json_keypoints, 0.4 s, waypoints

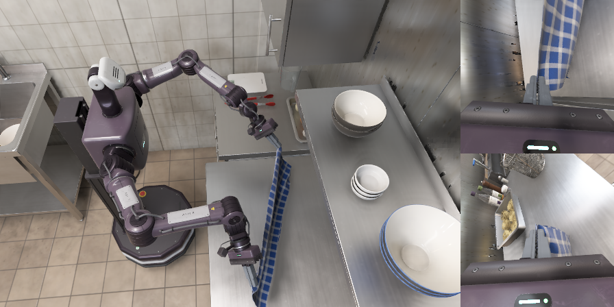R 546 -636 1037, 24 -81 -54, -71 23 -67, 2. L 725 -62 1036, 60 -49 -63, -63 20 -75, 2. Camera 463 -913 2172, 3 59 -81, 100 -8 -2
{"right": {"points": [517.6, -538.6, 1101.8, 554.1, -638.4, 1044.9, 538.4, -633.2, 1030.1]}, "left": {"points": [652.9, -3.8, 1112.1, 718.4, -59.8, 1027.8, 732.5, -64.3, 1044.8]}}

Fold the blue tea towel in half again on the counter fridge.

{"right": {"points": [474.7, -523.8, 1057.4, 505.4, -622.1, 995.0, 490.2, -617.1, 982.8]}, "left": {"points": [614.3, 9.1, 1073.3, 668.9, -42.9, 979.0, 687.0, -48.8, 996.1]}}
